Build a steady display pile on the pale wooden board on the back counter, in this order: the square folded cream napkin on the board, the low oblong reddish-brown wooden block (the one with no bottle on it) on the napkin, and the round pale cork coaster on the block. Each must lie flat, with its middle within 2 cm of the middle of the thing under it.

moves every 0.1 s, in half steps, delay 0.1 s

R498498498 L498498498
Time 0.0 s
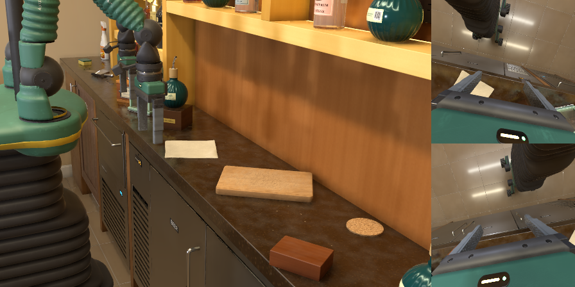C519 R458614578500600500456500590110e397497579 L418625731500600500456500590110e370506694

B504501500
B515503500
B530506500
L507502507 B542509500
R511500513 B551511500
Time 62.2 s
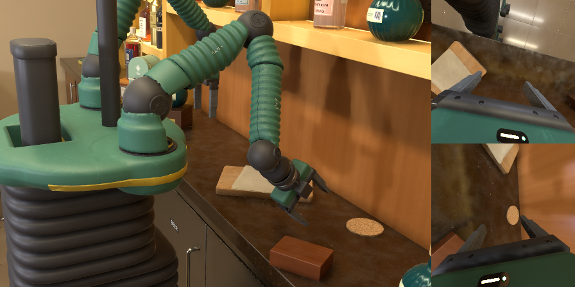C519 R567649545555571543557430543098e521538561 L493625677500600500455500589110e445507639

R482506448470496523508e473476515
R483506450470488525500e481482508
R481506450472484525504e488488503
R483506452474482525500e494496505
R483506454474480525500e501506506
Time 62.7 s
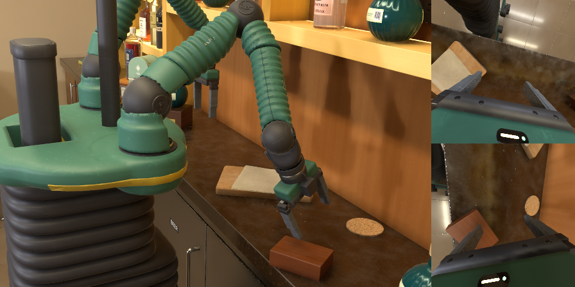C519 R562652532535590527564456563110e517534563 L493625677500600500455500589110e445507639

R481510456474480525500e503514512
R480512458474480525500e504522516
R478512460476480525500e506528519
R478510464478482524500
R481508470480486520500
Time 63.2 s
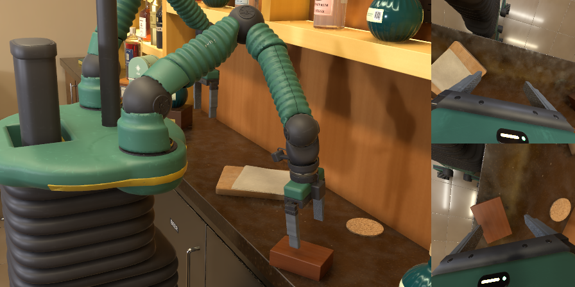C519 R557655521510599510557486581110e518539567 L493625677500600500455500589110e445506639

R486508477482488516500
R490506485487492511500
R491502491493496507500
hold
hold
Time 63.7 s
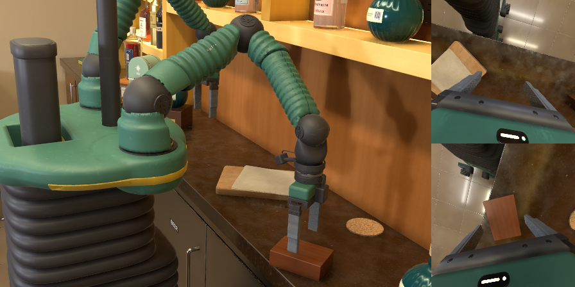C519 R555657518501600501553499585110e518543570 L493625677500600500455500589110e445506639

R498498498
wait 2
R500484498
R500468498
R498456498
R496454498
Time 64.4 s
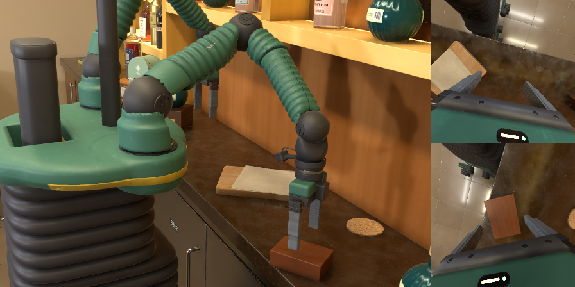C519 R555654518501600501553499585110e517542570 L493625677500600500455500589110e445506639

R498468500
hold
R500498498
hold
hold
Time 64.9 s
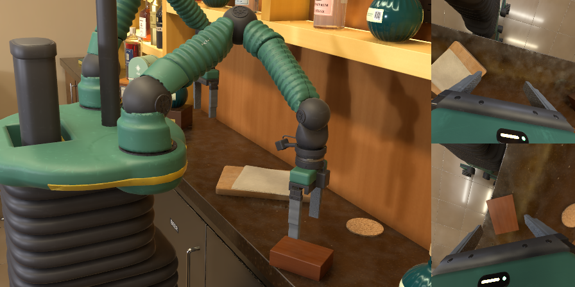C519 R555648518501600501553499585110e515538571 L493625677500600500455500589110e445506639

hold
hold
R500498498500498498500
R507504493501498494500
R515510488503498488500
R522516480504498481500e515488470
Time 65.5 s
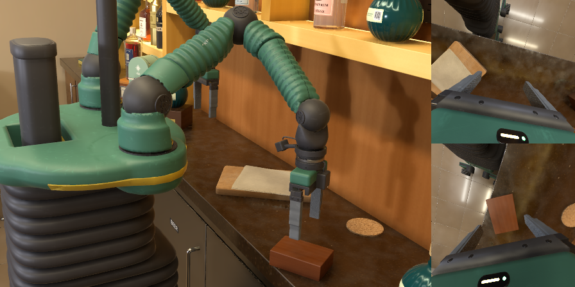C519 R556649517504600501552497585110e516538569 L493625677500600500455500589110e445506639

R527518469501500476500e518482458
R525518453497502472500e519478452
R520516438489504471500e518476446
R508514421483510474500e518472438
R491512410476514480500e513472432
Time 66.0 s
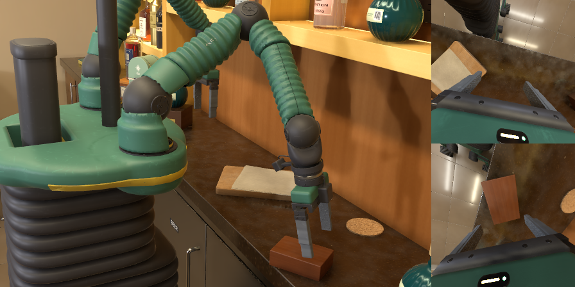C519 R563654506526597497551489585110e521532555 L493625677500600500455500589110e445507639

R474508406471518489500e507470433
R463504415470522499500e502470438
R461500434475522507500e496472444
R464498462479518512500e491474449
R473496495488512517500e487472451
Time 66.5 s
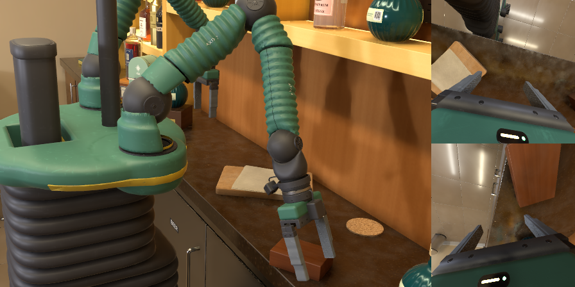C519 R556656485526592471565506576110e521525539 L493625677500600500455500589110e445507639

R483496530500506522500
R492494557513498525500e485476457
R500490574518492522500e484478459
R501486588526490519500e482480464
R503480590530488517500e483482468
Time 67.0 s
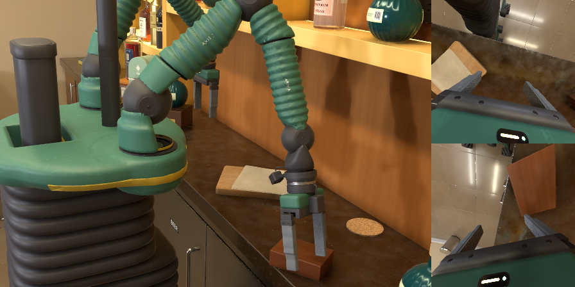C519 R554655497508597476563514577110e517519530 L493625677500600500455500589110e445507639

R505476588530488513500e485484471
R506476578527488509500e490488477
R504480560523490506500e492492483
R504484538514494503500
R502490518508496499500
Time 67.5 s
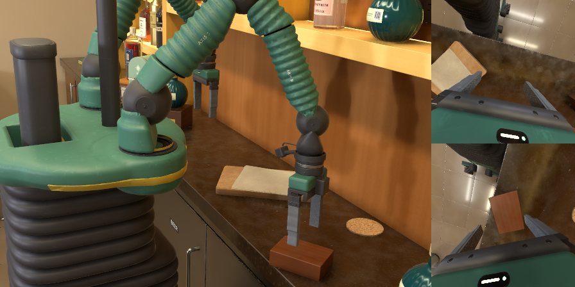C519 R555650517500600498554502584110e514516525 L493625677500600500455500589110e445507639

hold
hold
R498500498
R498504500
R498508500
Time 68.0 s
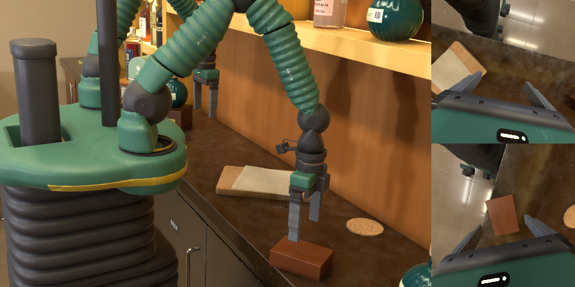C519 R555650518500600500553499585110e514516524 L493625677500600500455500589110e445507639

R498516502
R498526502
R498532500
R498534498500502500500
R498536498
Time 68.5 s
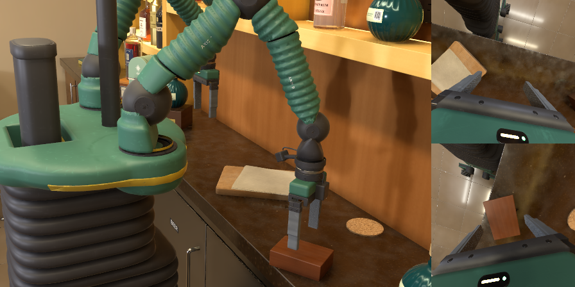C519 R555657518500600500553500585110e519520524 L493625677500600500455500589110e445507639

R498536500500500500500
R498534502
R498534502
R498534500
R498532500
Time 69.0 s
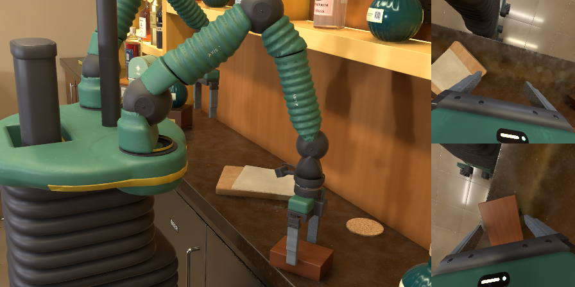C519 R555667519499600500554500584110e525528523 L493625677500600500455500589110e445507639

R500522500
R498512500
R498504500
hold
hold
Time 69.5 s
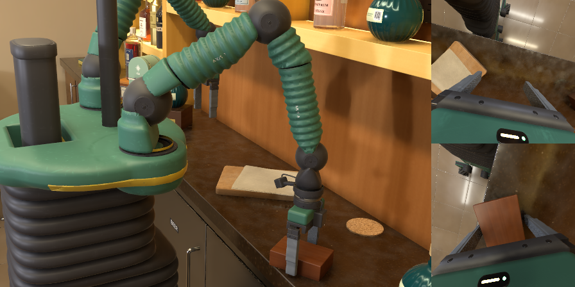C519 R556672519500600500554500584110e528531523 L493625677500600500455500589110e445507639

R498496500500500500482
hold
hold
hold
R498496500500500500492
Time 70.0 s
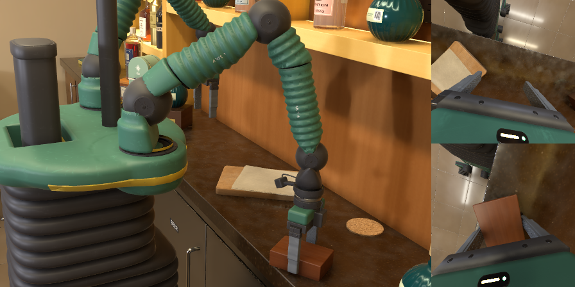C519 R556672519500600500554500584092e527531523 L493625677500600500455500589110e445507639

hold
R498498500500500500490
R498498500500500500490
R498496500500500500490
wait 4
R498492500
R498486500
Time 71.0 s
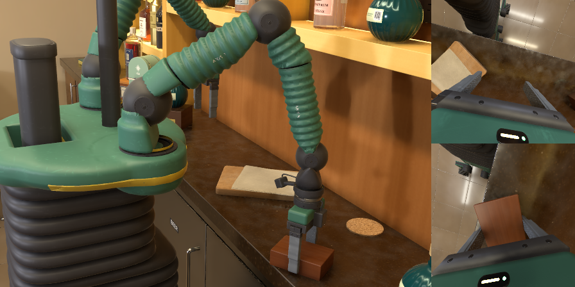C519 R556672519500600500554500584088e527531523 L493625677500600500455500589110e445507639

R496476504
R497466510
R496452523
R496446539
R492448557500498500500
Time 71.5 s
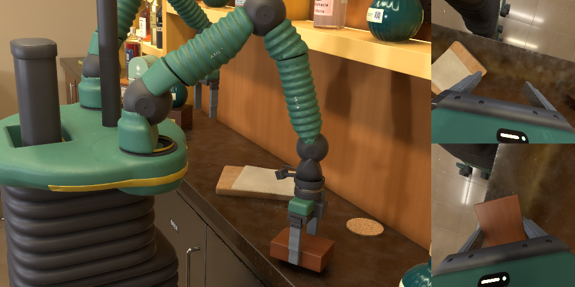C519 R556664522500600500554500584088e522524527 L493625676500600500455500589110e445507639

R490454573500494500500
R489462586500492500500
R487470592500492500500
R488474594500492500500
R490476596500490500500
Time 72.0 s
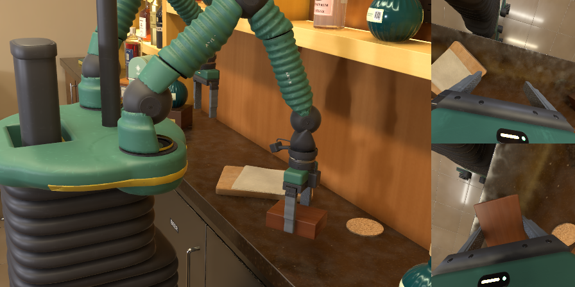C519 R554655543500600500549500587088e514518541 L493625677500600500455500589110e445507639

R492478595500490500500
R494482595502492500500
R492486595502492500500
R490490594500492500500
R488490594500490500500
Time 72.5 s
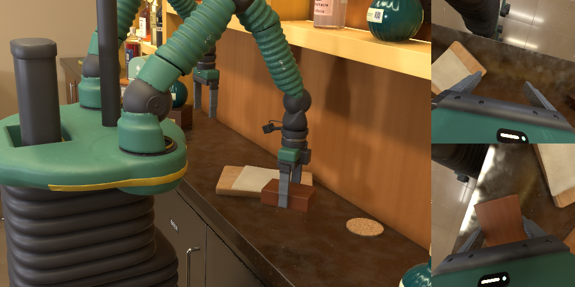C519 R552651568499600500542500591088e509519554 L493625677500600500455500589110e445507639

R488490594502490498500
R490492594502492498500
R492496593502492500500
R492498593502492500500
R492498593502492500500
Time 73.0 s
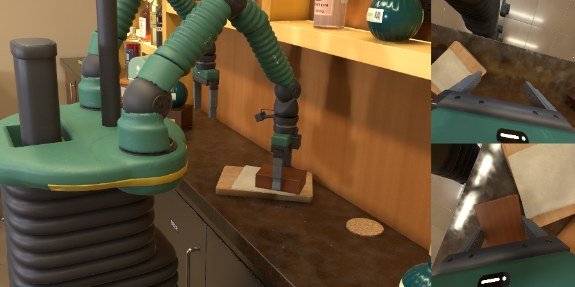C519 R549651593499600500535500594088e506524566 L493625677500600500455500589110e445507639

R490500594500490500500
R491502591500490500500
R491508589502492498500
R491512585502494498500
R490516575502496500500
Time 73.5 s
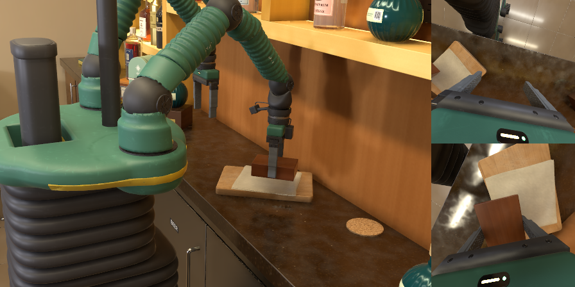C519 R547653618500600499527501596088e504535578 L493625677500600500455500589110e445507639

R492518563
R493520545e508540519
R493520529e509532511
R497514512
R498506502
